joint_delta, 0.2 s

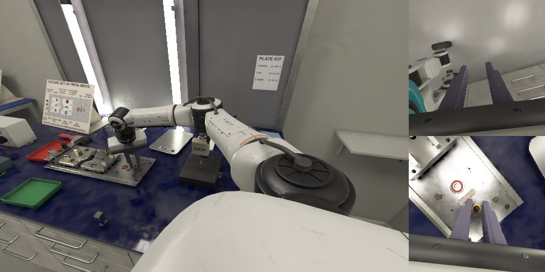R joints 83 54 -92 63 -103 71 54, 593 -498 39, 20 -17 -97, -67 -74 0, 19. L joints 111 61 -93 125 107 -96 154, 351 238 204, 0 0 -100, 100 -3 0, 35. Torso joints 399. Base. Head -69 32. Camera 103 -84 531, 31 -79 -52, -93 -36 0

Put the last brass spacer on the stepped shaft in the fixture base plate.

R501500500501500501500495 B500500500 E501500
